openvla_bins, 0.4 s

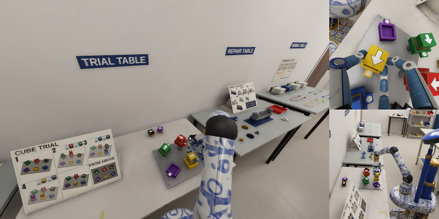R 165 277 695, -58 79 16, -40 -46 79, 35, tips 0 -51 147, 11 6 146, -12 6 146. Base. Camera 679, 0 -87 -50

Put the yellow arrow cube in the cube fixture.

128 134 135 129 124 130 37 128 128 128 128 128 128 128 128 128 128 128 128
